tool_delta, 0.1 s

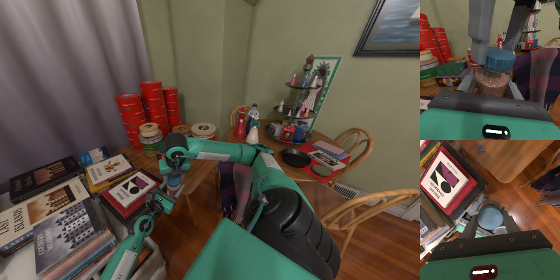R -155 456 431, -21 95 22, 92 12 37, 56. L -161 516 456, 39 -1 92, 89 27 -37, 65. Camera 721, 0 52 86, 100 0 0

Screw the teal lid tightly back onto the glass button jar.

R499501503499500552490 L501500501500499501490
